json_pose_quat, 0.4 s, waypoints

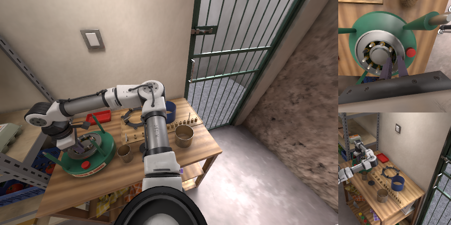R 585 350 134, 1 0 -100, -91 -41 -1, 16. Base. Camera 252 -13 616, 72 -12 -68, -16 -99 0
{"arm": {"position": [0.585, 0.350, 0.134], "rotation": [0.001, -0.841, 0.541, -0.006], "gripper": 0.016}, "base": [0.000, 0.000, 0.000]}

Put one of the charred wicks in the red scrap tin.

{"arm": {"position": [0.585, 0.350, 0.118], "rotation": [0.002, -0.841, 0.541, -0.006]}}
